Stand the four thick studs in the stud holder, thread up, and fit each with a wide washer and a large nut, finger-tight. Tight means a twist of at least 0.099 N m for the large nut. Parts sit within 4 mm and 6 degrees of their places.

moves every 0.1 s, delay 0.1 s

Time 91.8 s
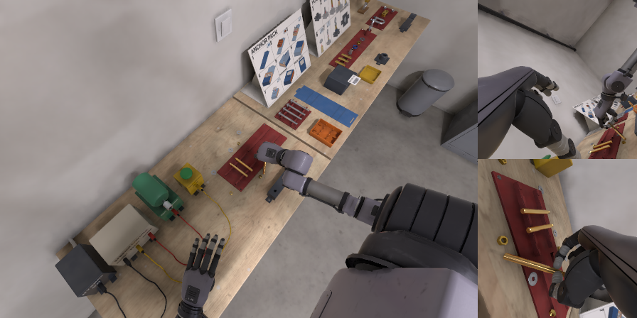C564 R528700355509585552404494527000t516537608i522555610m505544565r488541558l473539553e603637271 L483666258529542586487591460096t515512623i526395624m505394625r484394622l460398603e522643159 E448563

R503498497505508498500
R503498497504508499500
R504498497504508499500
R504497497504508498500
R503498496504508498500
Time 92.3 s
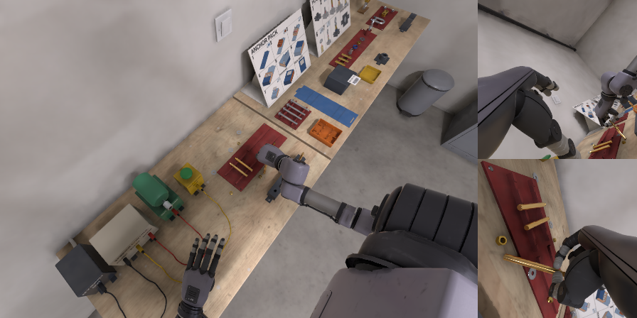C564 R530698353520580556409493541000t516537608i522555610m505544565r488541558l473539553e600639264 L483666258529542586487591460096t515512623i526395624m505394625r484394622l460398603e522643159 E448563

R502498496505508498500
R503498497505507498500
R503497497504507499500
R504497498504508498500
R503497497505507498500
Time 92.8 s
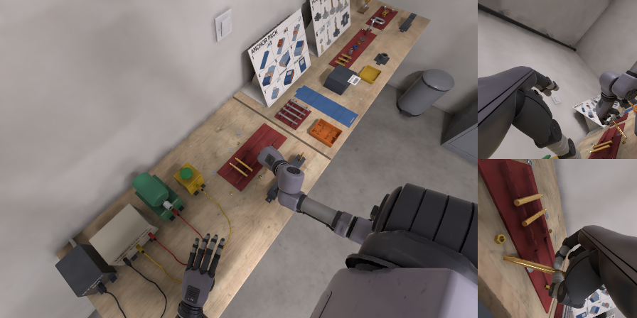C562 R530699359530575559416492553000t516537608i522555610m505544565r488541558l473539553e594644266 L481668265529542586487591460096t515512623i526395624m505394625r484394622l460398603e520645167 E448563

R503495496506502499500
R505494495507497499500
R506494495508494499500
R505494495508494499500
R504494495508494498500
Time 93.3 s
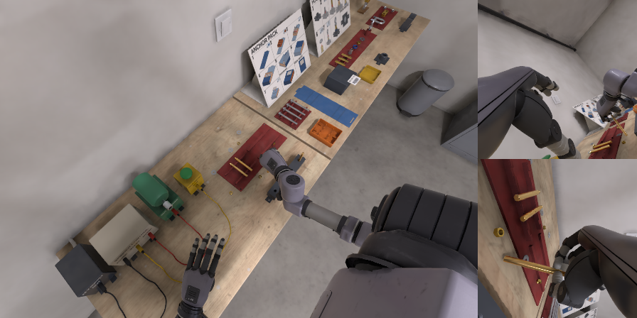C564 R535693349531566568415488551000t516537608i522555610m505544565r488541558l473539553e599640256 L483666258529542586487591460096t515512623i526395624m505394625r484394622l460398603e522643159 E448563

R504493495508494498500
R505494496508494499500
R506494496508493499500
R505494496507493499500
R504494495507494499500
